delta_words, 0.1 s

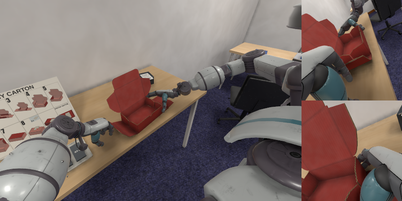R 11 625 731, -59 47 -66, -73 3 68, 119, tips 18 -28 143, 31 146 141, 6 146 144. L -232 590 438, 7 99 13, -50 15 -85, 27, tips 21 -25 153, 22 -91 155, 9 -54 93. Base. Camera 1480, 0 62 78, 100 1 0

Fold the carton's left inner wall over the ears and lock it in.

R down 1 tipaway 0t500505502i500498501m499496501 L right 2 up 2 near 2 open 1t500500500i500500500m500500500 B500500500
